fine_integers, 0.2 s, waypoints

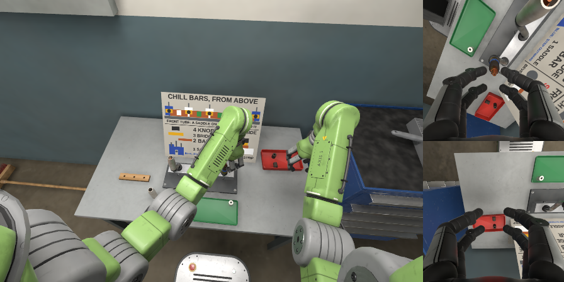R 464 -284 1041, 0 0 -100, -1 100 0, 35, tips 18 -26 146, 18 26 146, -18 26 146, -18 -25 146. L 486 -34 981, 0 0 -100, 85 53 0, 23, tips 19 20 147, 18 -20 147, -18 -20 147, -18 19 147. Base. Head 5 55. Camera 105 5 1667, 57 5 -82, 9 -100 0
46375,-28385,104148,-122,31409,53,3549,1826,-2550,14601,1842,2598,14618,-1842,2577,14647,-1842,-2510,14621,48596,-3429,98128,-15285,-27400,1,2349,1858,1983,14652,1842,-1966,14655,-1842,-1953,14678,-1842,1949,14670,0,0,0,858,9589

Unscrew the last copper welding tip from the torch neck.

46370,-28385,104153,-122,31407,56,3564,1826,-2558,14599,1842,2584,14585,-1842,2592,14643,-1842,-2528,14620,48307,-3541,98095,-17495,-26060,66,2339,1862,1993,14651,1842,-1977,14649,-1842,-1986,14687,-1842,1982,14679,13,0,1,869,9589
